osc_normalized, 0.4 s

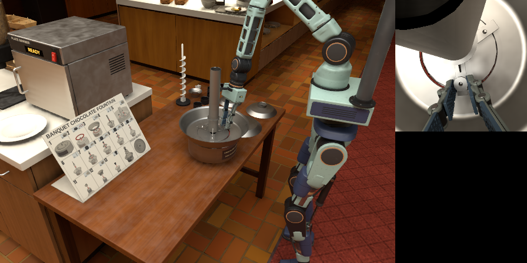R 436 59 142, 14 18 -97, 80 -60 1, 23. Base. Camera 151 1313 923, 27 -80 -54, -95 -33 1

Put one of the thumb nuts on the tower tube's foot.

[-0.006, 0.004, 0.000, 0.000, 0.007, -0.455, 0.79, 0.000, 0.000, 0.000]
